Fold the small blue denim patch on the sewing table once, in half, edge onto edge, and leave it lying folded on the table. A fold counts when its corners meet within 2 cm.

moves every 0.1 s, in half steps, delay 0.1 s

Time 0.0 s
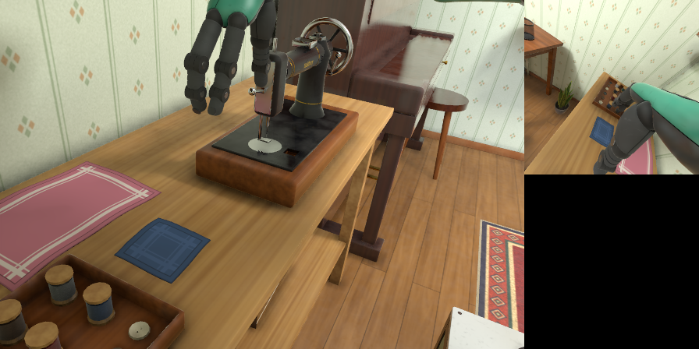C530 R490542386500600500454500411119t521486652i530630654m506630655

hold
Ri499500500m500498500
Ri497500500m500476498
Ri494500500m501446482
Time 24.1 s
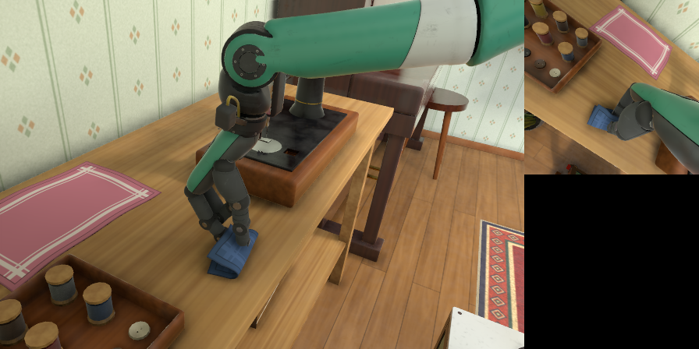C530 R495594368545586477421551535000t521558652i523578654m509555579

hold
hold
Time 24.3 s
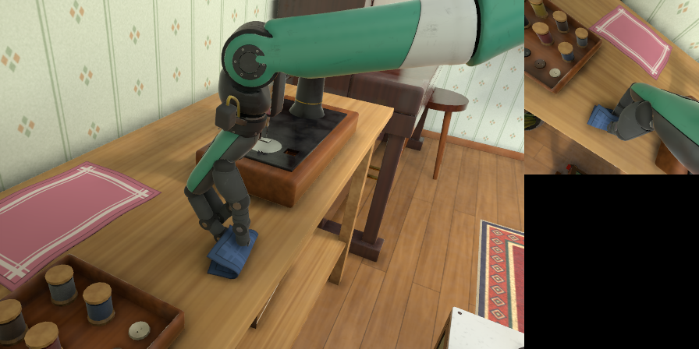C530 R495594368545586477421551535000t521558652i523578654m509555579

hold
hold
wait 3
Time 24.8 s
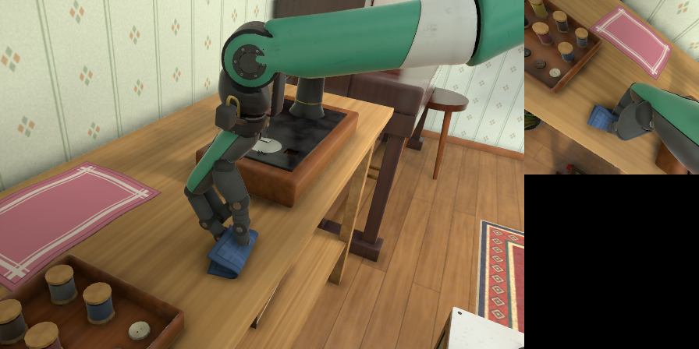C530 R495594368545586477421551535000t521558652i523578654m509555579

hold
hold
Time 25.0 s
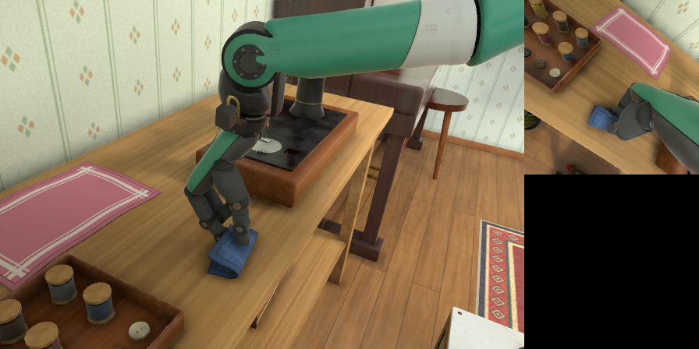C530 R495594368545586477421551535000t521558652i523578654m509555579

hold
hold
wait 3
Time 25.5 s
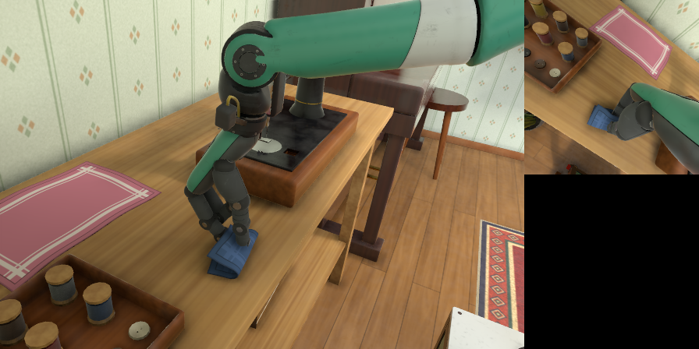C530 R495594368545586477421551535000t521558652i523578654m509555579

hold
hold
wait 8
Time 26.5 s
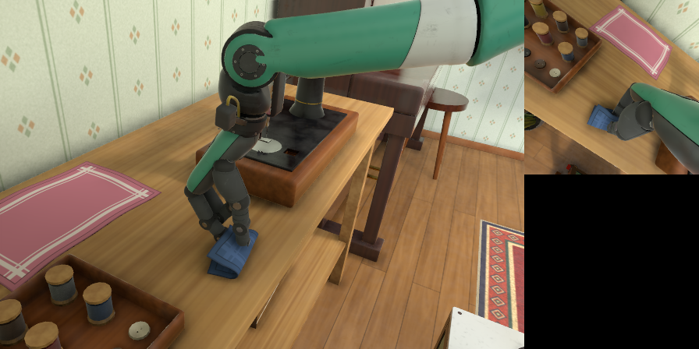C530 R495594368545586477421551535000t521558652i523578654m509555579

hold
hold
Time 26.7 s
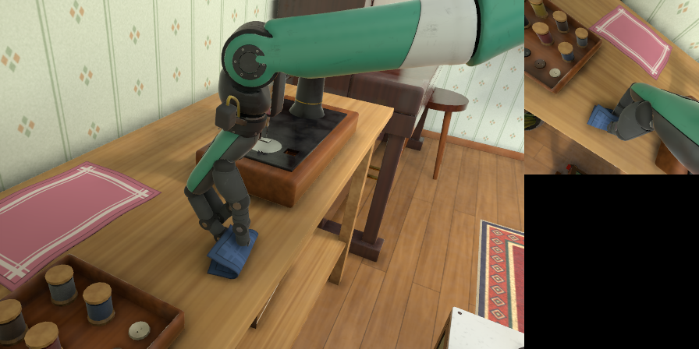C530 R495594368545586477421551535000t521558652i523578654m509555579

hold
hold
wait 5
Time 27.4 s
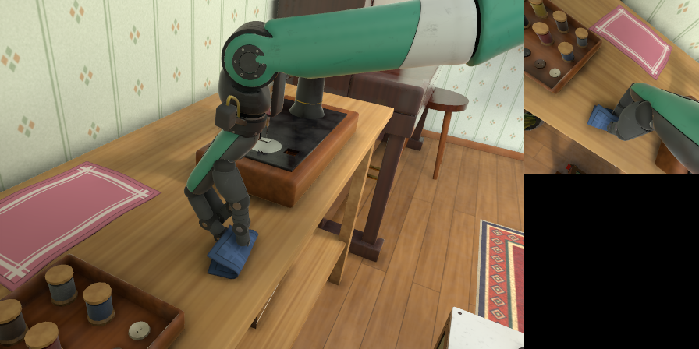C530 R495594368545586477421551535000t521558652i523578654m509555579

hold
hold
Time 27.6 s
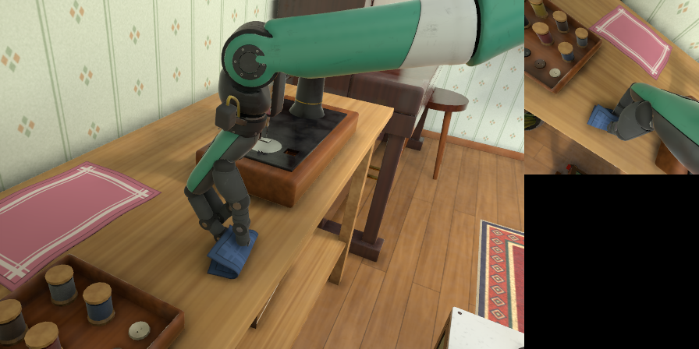C530 R495594368545586477421551535000t521558652i523578654m509555579

hold
hold
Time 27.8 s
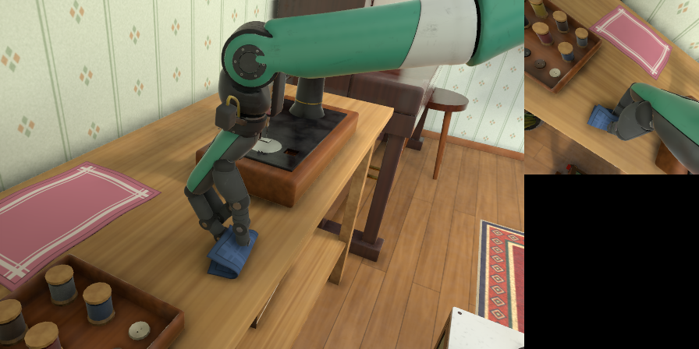C530 R495594368545586477421551535000t521558652i523578654m509555579

hold
hold
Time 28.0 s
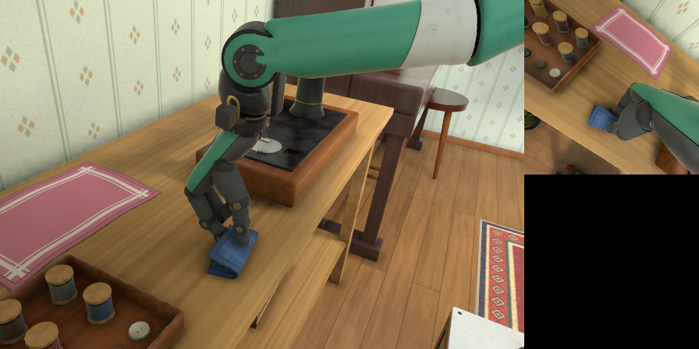C530 R495594368545586477421551535000t521558652i523578654m509555579

hold
hold
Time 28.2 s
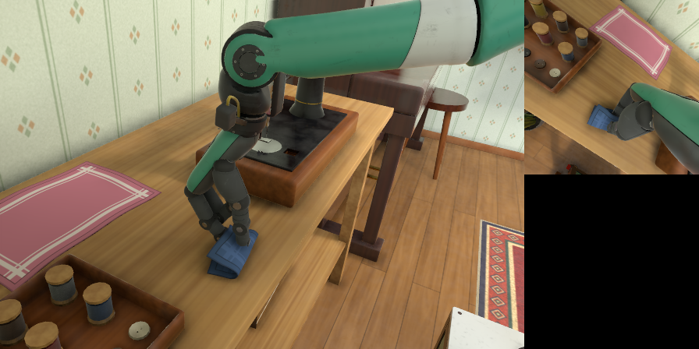C530 R495594368545586477421551535000t521558652i523578654m509555579

hold
hold
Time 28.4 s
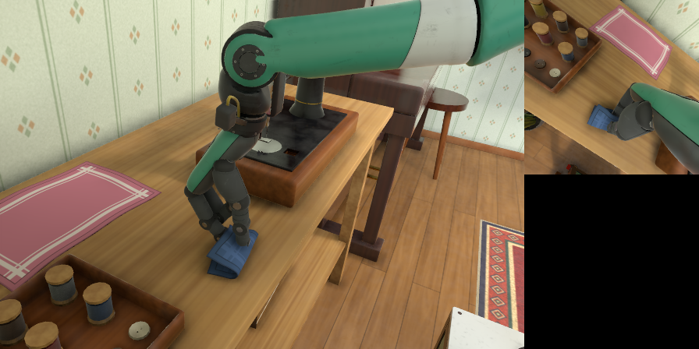C530 R495594368545586477421551535000t521558652i523578654m509555579

hold
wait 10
R500500500500502503500t501503498i501493498m500500502
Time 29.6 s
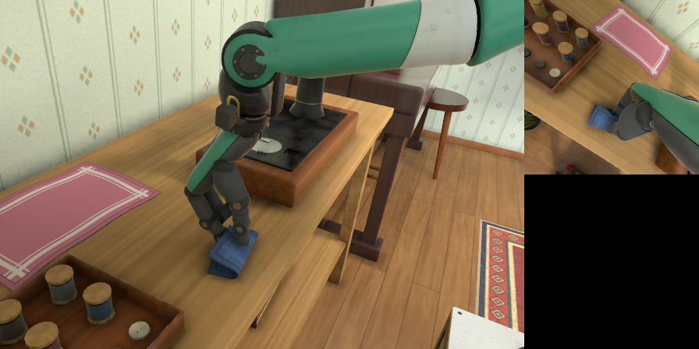C530 R495594368545586477421551535000t521558652i523578654m509555579

R500502500t500488501i500499500m500499506
R500504500502500501500t500477502i499504501m500499512
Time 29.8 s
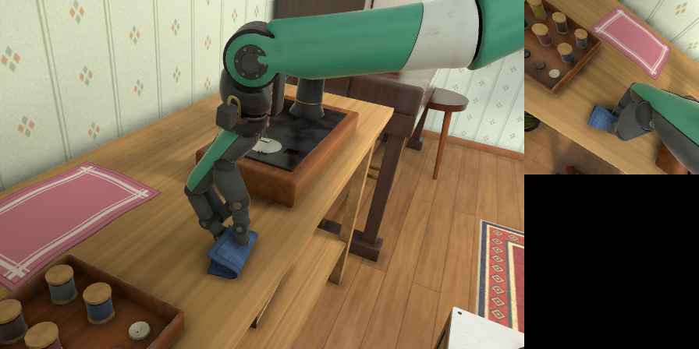C530 R495594368544587476421550536000t521557652i524577654m509555580

R497504500502498501500t500476501i499506501
R496502502502500504500t500484501
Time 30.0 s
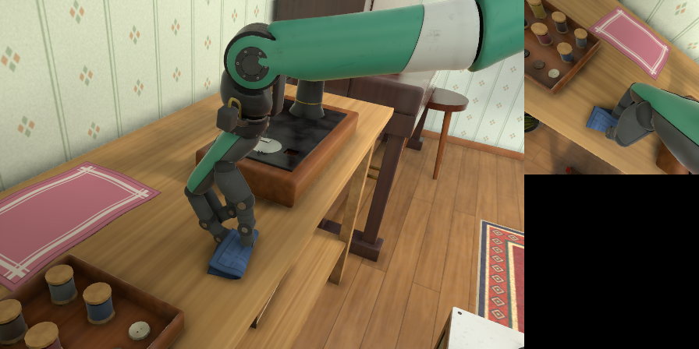C530 R494594368544587477421550536003t521544653i523579655m509554588

R488496506504500508500m500500503
R485496506503500510500
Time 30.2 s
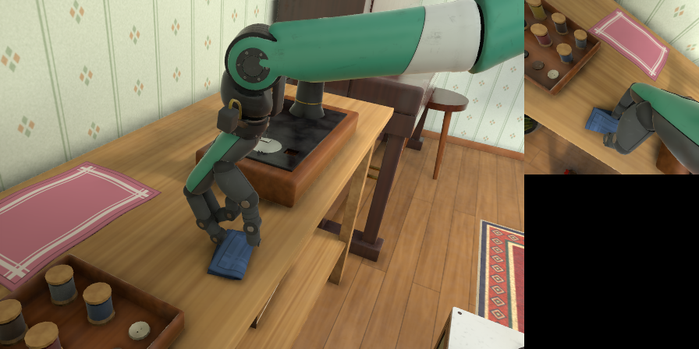C530 R494594369542588478420548536014t521534653i523583655m509554591

R488496503
R496500502502500501500
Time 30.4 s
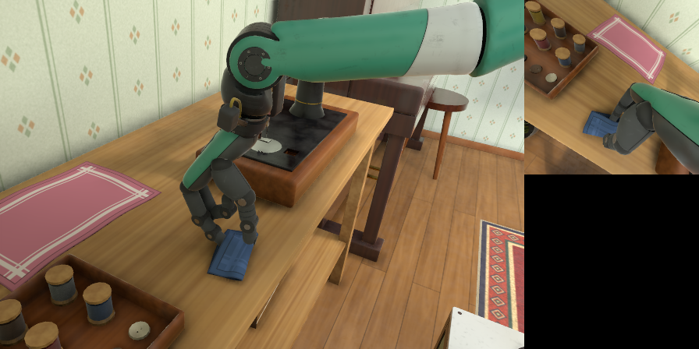C530 R492594369539589478418545536015t521533654i523583655m509554592

hold
hold
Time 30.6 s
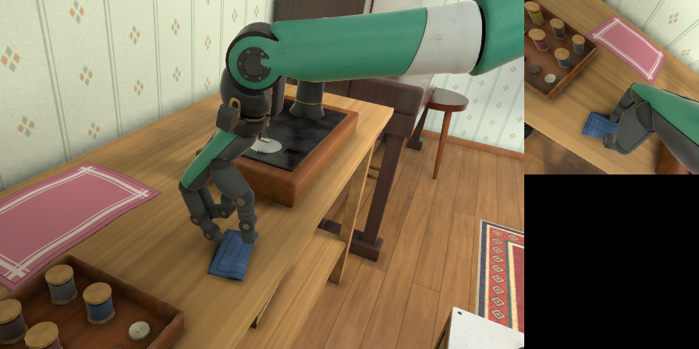C530 R491594369539590479418544537015t521533654i523583655m509554592

R488494506502500507500
R475486509504500514500
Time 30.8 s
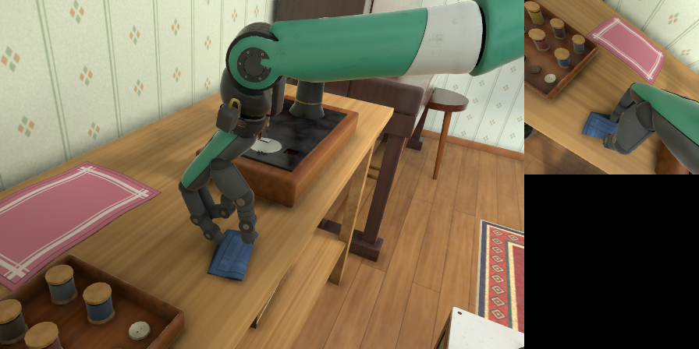C530 R491594370539590479418544537015t521533654i523583655m509554592

R474476510506500518500
R478464508507500521500
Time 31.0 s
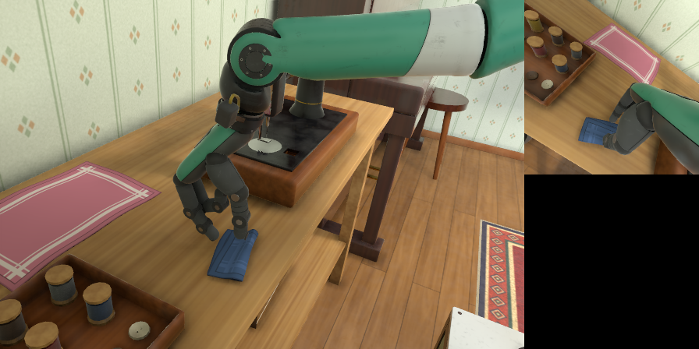C530 R487592371533593481415538537015t521533654i523583655m509554592

R486442504508500522500
R496422502510500523500
